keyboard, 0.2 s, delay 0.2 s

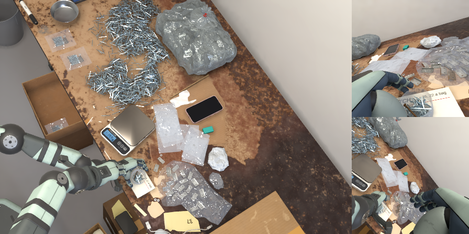R -19 1251 345, 0 100 0, 85 0 53, 81, tips 13 -10 103, 18 89 104, 3 89 105, -11 90 102. L 93 1498 417, 47 84 -28, -61 7 -79, 68, tips 12 1 105, 20 -80 105, 5 -80 105, -8 -34 55. Camera 2278, 14 90 40, 99 -15 0

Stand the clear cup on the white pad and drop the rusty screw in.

L> a20 r28 w14
